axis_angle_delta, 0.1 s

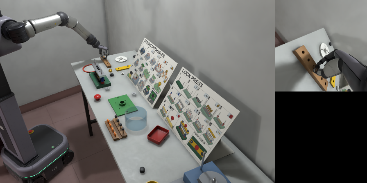R 639 -253 40, -10 -18 -98, 86 -50 0, 4, tips 13 26 105, 14 48 105, 6 36 57, -8 34 51. Base. Camera -590 -1481 887, 66 49 -57, 59 -81 -2

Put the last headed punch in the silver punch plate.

position: 0.0 0.0 0.3; gripper: 0.0; thumb: 0.1 0.5 -0.1; index: 0.1 -0.6 -0.2; middle: 0.0 0.0 -0.1; ring: 0.0 0.0 -0.1
base: 0.0 0.0 0.0
